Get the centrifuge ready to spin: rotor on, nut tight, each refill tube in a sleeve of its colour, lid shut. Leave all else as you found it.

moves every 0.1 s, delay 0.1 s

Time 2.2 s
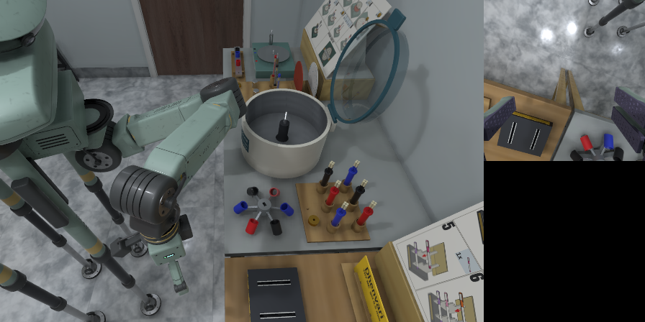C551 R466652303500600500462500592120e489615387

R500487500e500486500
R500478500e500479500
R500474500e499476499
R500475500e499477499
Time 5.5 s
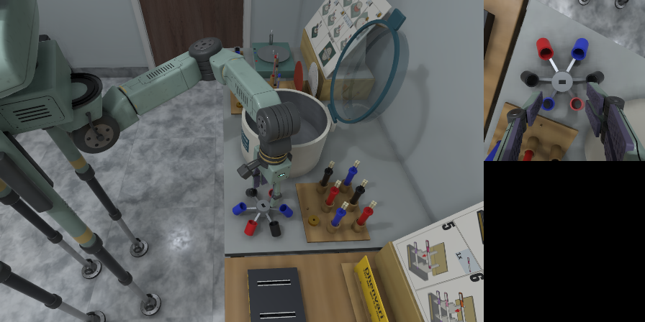C551 R517663354499600500453500588060e476615433

hold
R495504493
R489511487
R487519484
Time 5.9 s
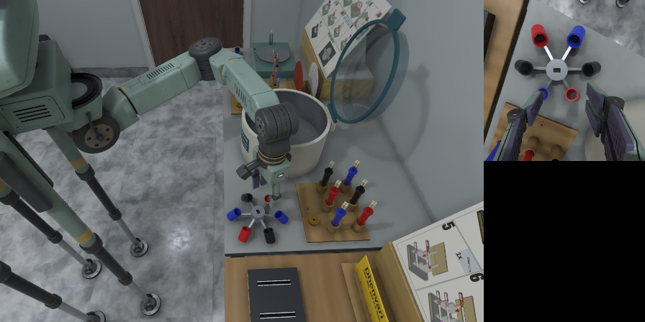C551 R516663353500600500453500588060e476615433

R488524485500500500492
R493525490
R498524497500500500463
R500515500
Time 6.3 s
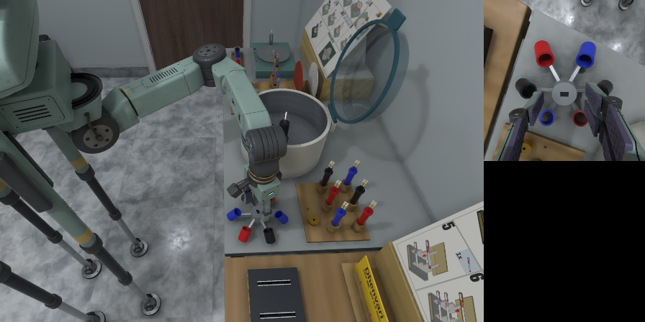C551 R511673347500600500453500588053e478618430

R500507501
hold
hold
R499493500
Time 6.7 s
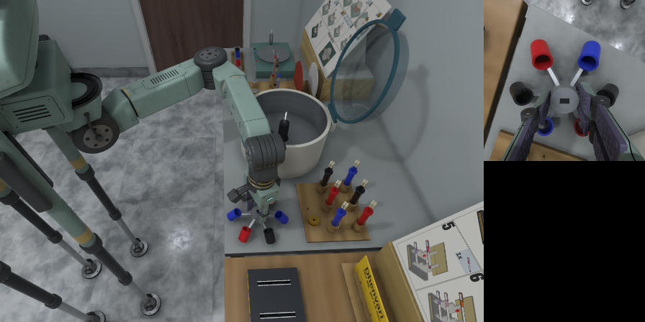C551 R511677347500600500453500588037e478620431

R499483501
R500469503500501500500
R501458505500503500500
R503450507500504500500
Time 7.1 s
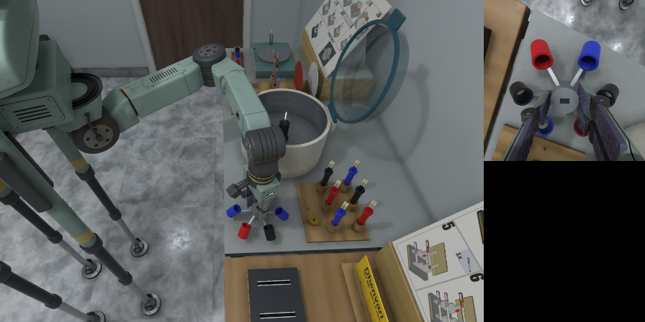C551 R511670347500600500454500589036e478617431

R504447509500505500500e492470501
R506449512500505500500e488464502
R508450517500505500500e487468503
R510457527500506500500
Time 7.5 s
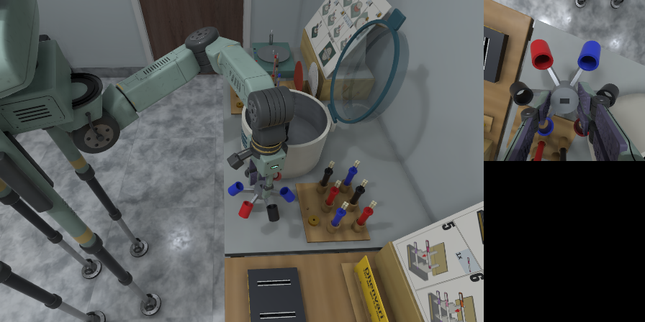C551 R513648351500600500460500592036e474604431

R512466537500508500500
R515478545500508500500
R516487550501507500500e477490520
R516495552501507500500e476491520
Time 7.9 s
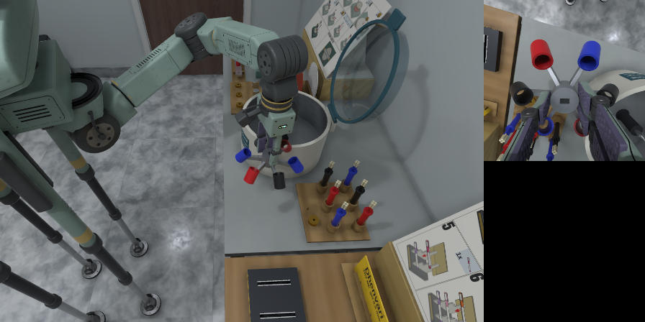C551 R518634366500600499470501595036e468600437

R515499551501507500500e481500518
R517502551500507500500e484506517
R518502552500506500500e482496513
R517501552501506499500e483495511
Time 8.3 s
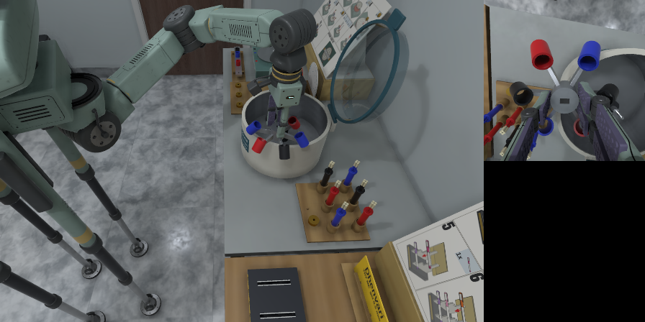C551 R524633388500600499480501598036e460599445

R516501547501506499500e489501509
R515504543500506499500
R512507538500505500500
R508506528501503500500
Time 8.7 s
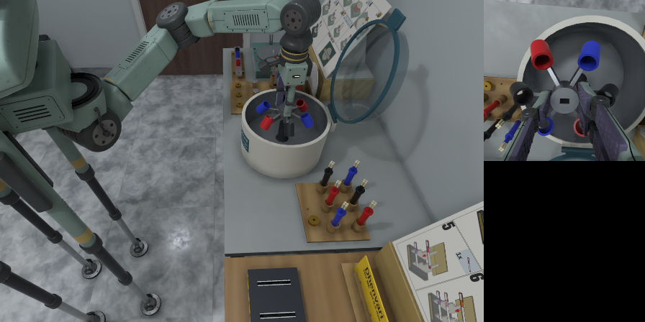C551 R531634408500600499489501599036e454599449

R506504519
R503502509
hold
R500499500500501500500
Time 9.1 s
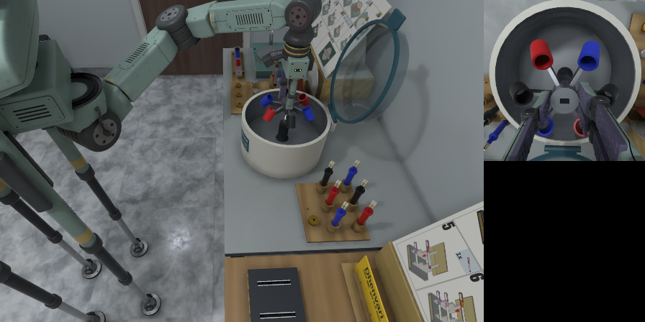C551 R534636418500600500492500600036e454601450

R500499499
hold
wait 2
R500500500
R500502500500500499500
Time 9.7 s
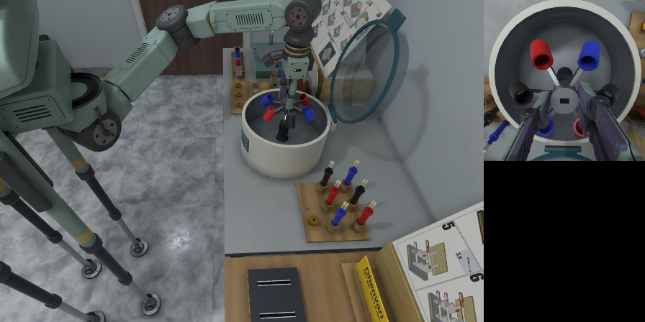C551 R534636418500600500493500600036e454601450

R500503501
R500503501
R500504500
R500505500
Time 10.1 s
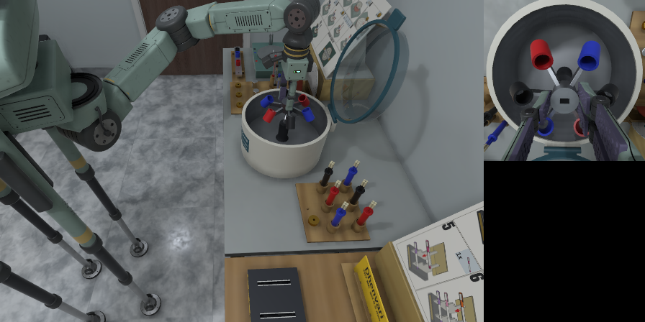C551 R534638418501600500493500600036e453602451

R500505500
R499505500
R499505500
R500505500
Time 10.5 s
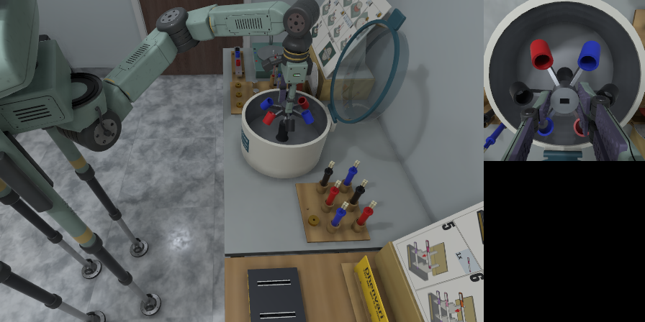C551 R534640418501600500493500600036e453603451

R500504500
R500504499
R500505500
R500505500
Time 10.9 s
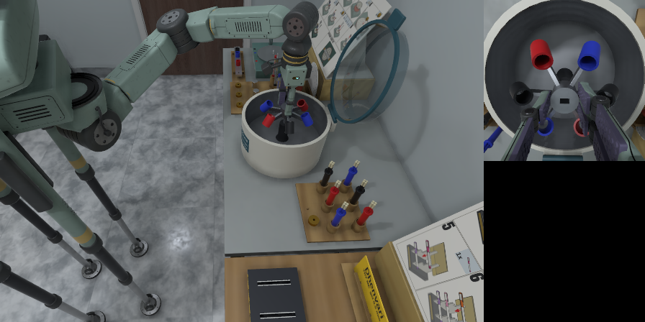C551 R534642418501600500493500600036e453604452

R500505500
R500504500
R500504501
R500504501
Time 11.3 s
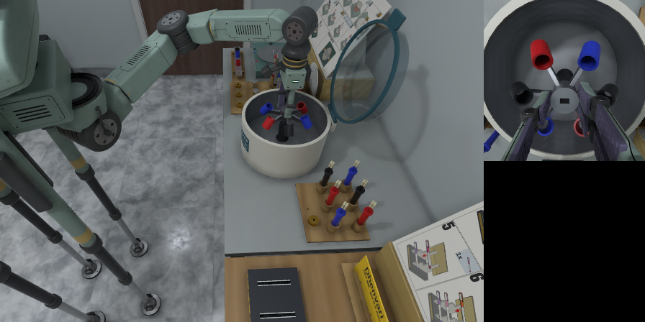C551 R534645418501600500493500600036e453606452

R500504500
R499504499
R499505499
R499505500
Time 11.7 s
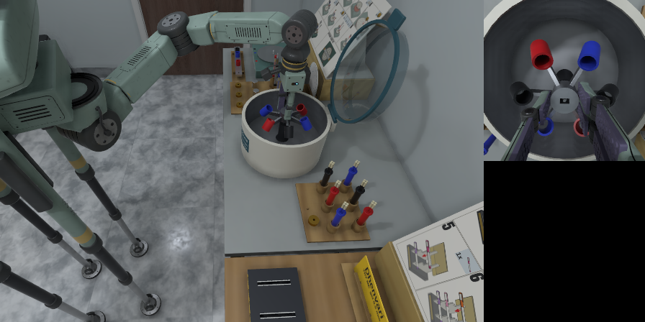C551 R534647418501600500493500600036e453607453

R500505500
R500505500
R500505500
R500505500
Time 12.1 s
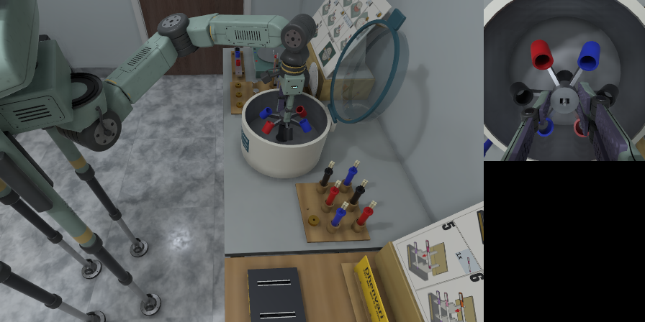C551 R534649418501600500493500600036e452608453

R500505500
R499505500
R500499500
hold
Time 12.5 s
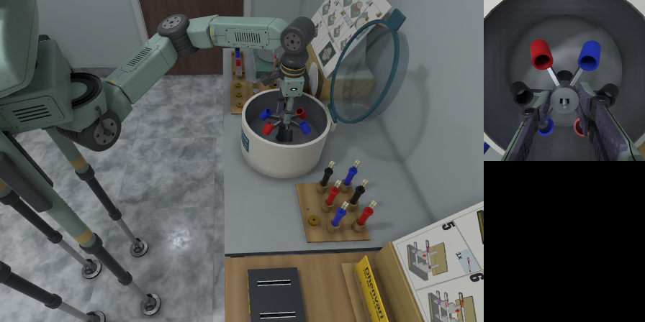C551 R534650418501600500493500600037e452608453

hold
R499499500
hold
hold
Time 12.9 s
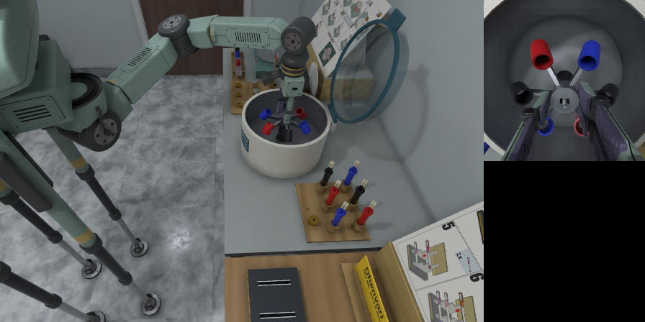C551 R534650418501600500493500600036e452608453

R499500500500500500514
R499500500501500500513
hold
hold
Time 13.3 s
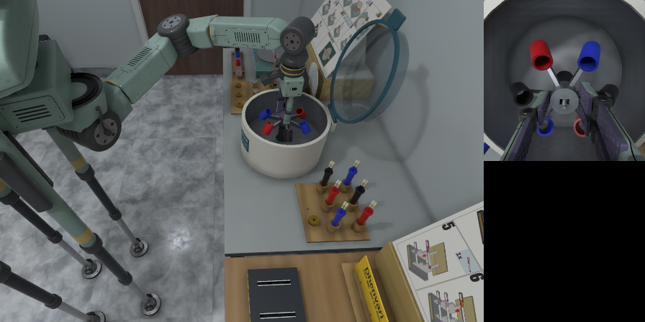C551 R533650418501600500493500600043e452608453

R500500500
R500493499
R500483496
R501480493500496500500
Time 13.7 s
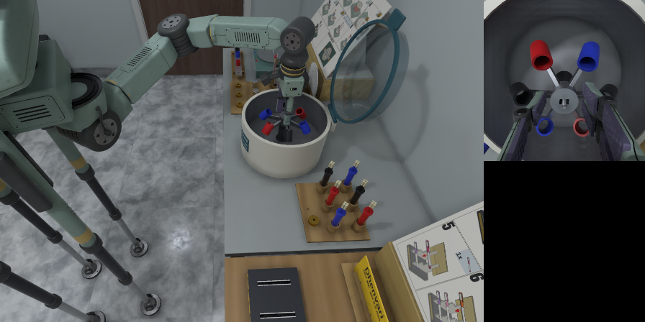C551 R533650418501600501493499600050e452608453

R502483491500491500500
R502488490500488500500
R502492489499486500500
R503494487500484500500
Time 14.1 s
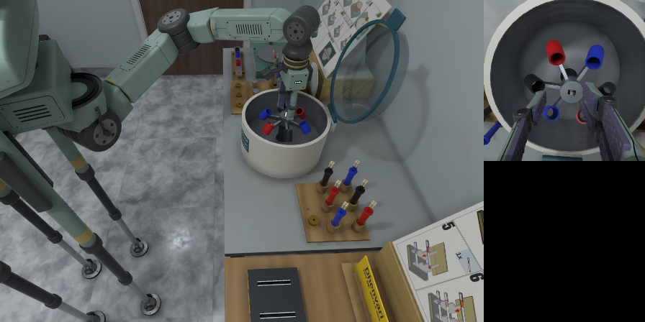C551 R534642414501600501482499598050e454603451

R504495483500482500500
R505496479500482500500
R505498477500482500500
R505498475500482500500
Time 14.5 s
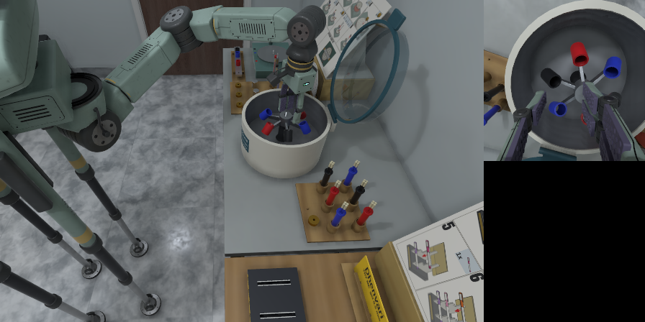C551 R536640407501600501458500591050e457601447

R505499472499481500500
R505499473499482500500
R506500476500482500500
R506500477500482500500
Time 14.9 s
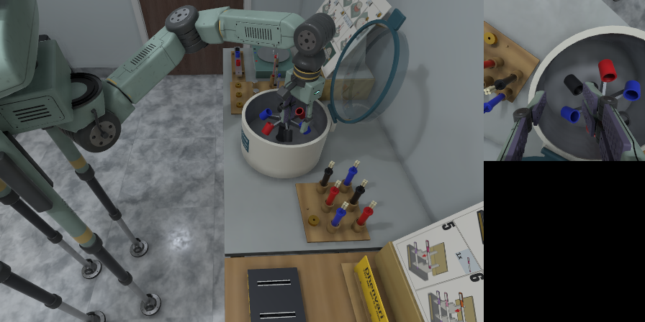C551 R538640396500600500435500576050e462598442

R505501477500481500500
R504501478500482500500
R505501478500482500500
R506500474499481500500
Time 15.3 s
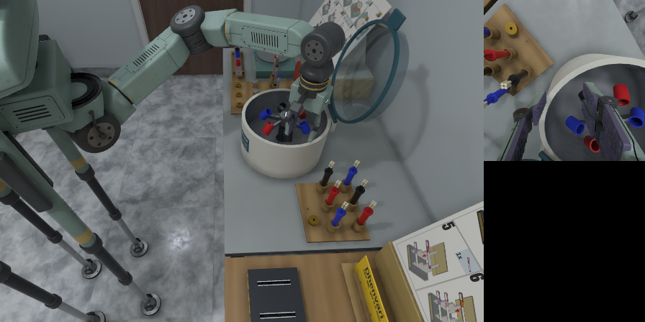C551 R540640386500600501417499556050e467596436

R507500471499482499494
R508500468500482500500
R509500466500482500500
R510500465500482500500
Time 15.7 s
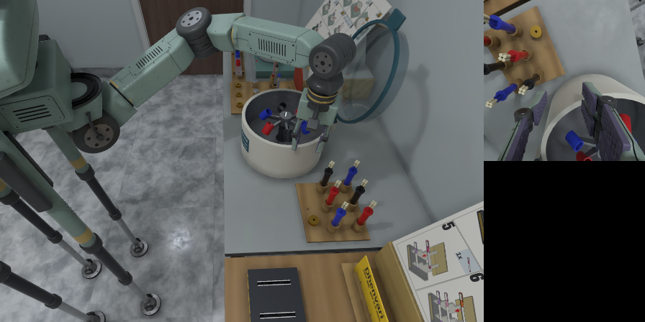C551 R543640374500600500405499531045e473594428

R509500465500481499500
R507501467500482499500
R505503470500482500500
R505508474500482500500
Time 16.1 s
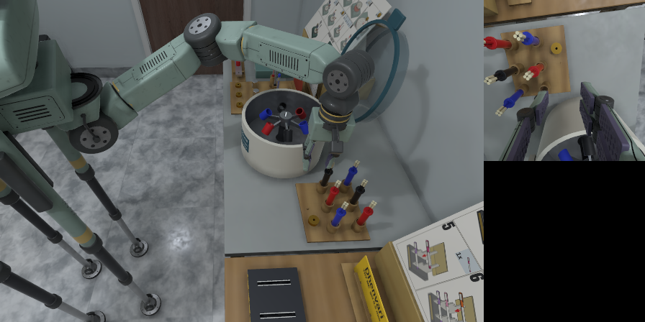C551 R547640360500600500400500504044e479593417

R504514478500483500500
R503521484499483499500
R502526488499482499500
R502530491500482500500
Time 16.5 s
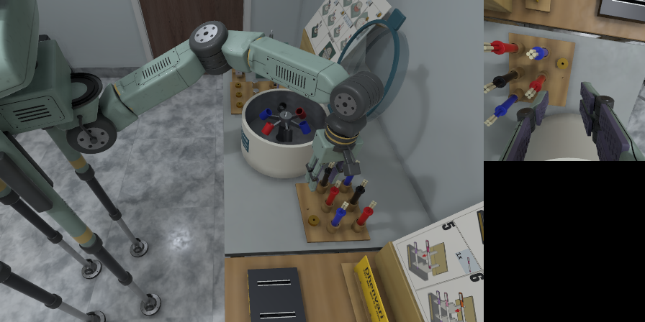C551 R549646350500600500402500478044e482595410

R503532492500482500500
R502533492500483500500
R501532494500484500500
R501526495500487500500
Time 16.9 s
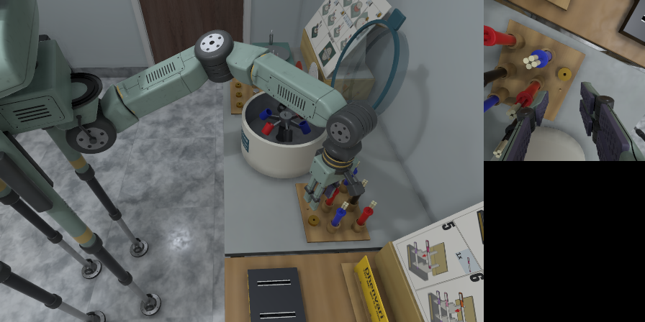C551 R550659346499600500412499453044e485600409

R502518496499490499500
R501510497
R500504499500498500500
hold
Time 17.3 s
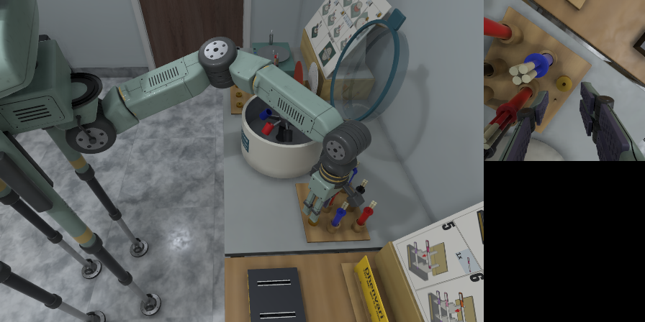C551 R550668345500600500420500440044e486603408

hold
R501507499500501500500
R501516499500502500500
R501524499500502500500
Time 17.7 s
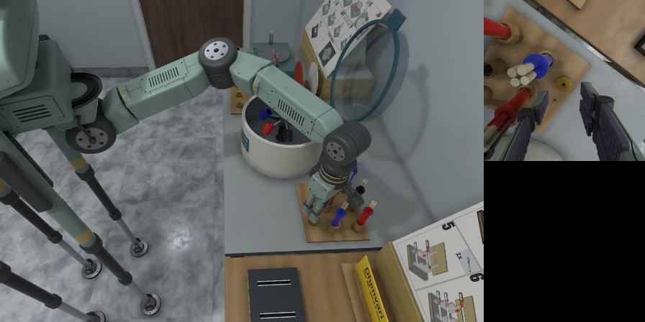C551 R551669344500600500420500440044e487603408

R501526499500502499500
R501523499500502499500
R501518499500502500476
R500509500500499500500
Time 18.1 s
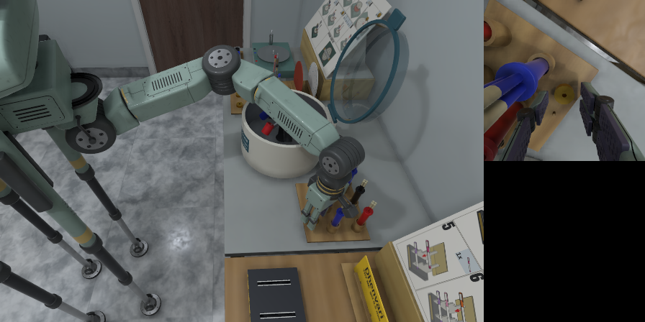C551 R551679344500600500418500442044e488608408

R500503500500496500500
hold
hold
hold
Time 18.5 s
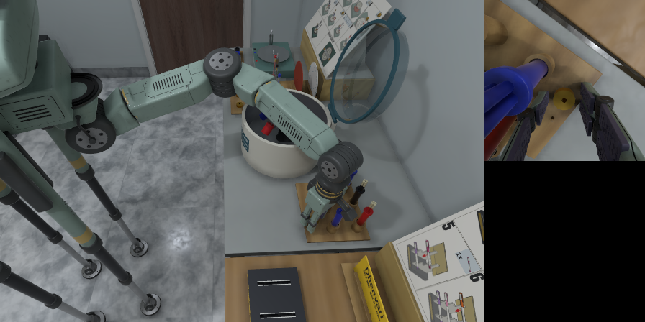C551 R551681344500600500420500440044e488610408

hold
hold
hold
R500490500
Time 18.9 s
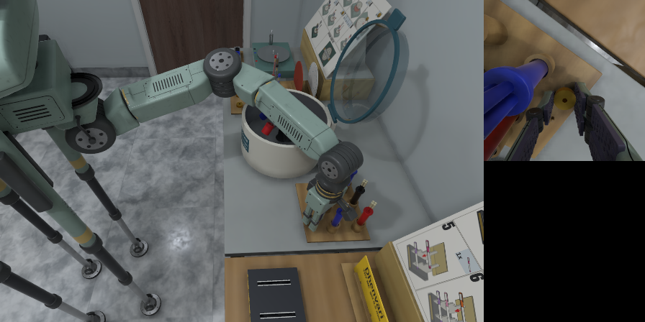C551 R551681344500600500420500440028e488610408

R499479500
R499467502500498499500
R498460504500496500500
R497453508500492500500
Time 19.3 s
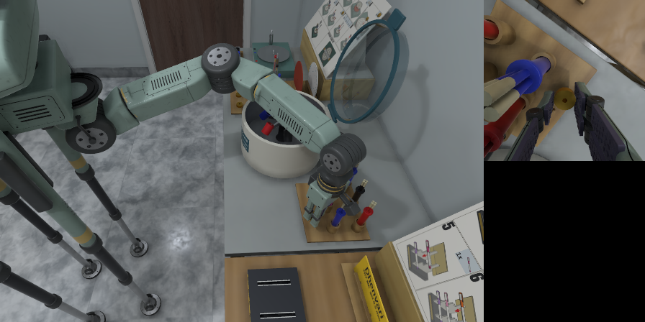C551 R551673344501600500421500439028e487605408

R497449512500488500490
R497448516500486501500e491483506
R496451519500485501500e491485507
R495463529500484501500
